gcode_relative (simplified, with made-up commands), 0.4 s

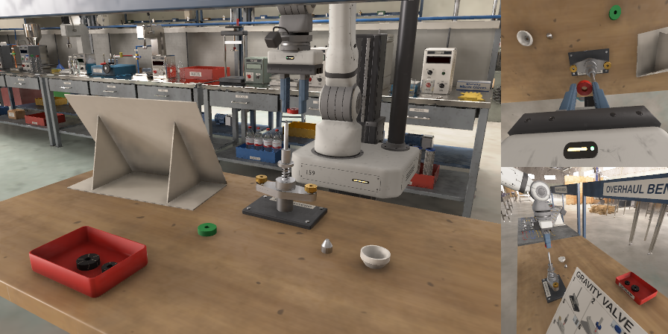R 463 36 264, 0 0 -100, 1 -100 0, 29. Base. Camera 1275 421 420, -81 -50 -31, -52 85 -1

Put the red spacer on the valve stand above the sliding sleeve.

G91 G1 X-4.2 Y-16.5 Z-4.8 A0.0 B0.0 C0.0 S25.7
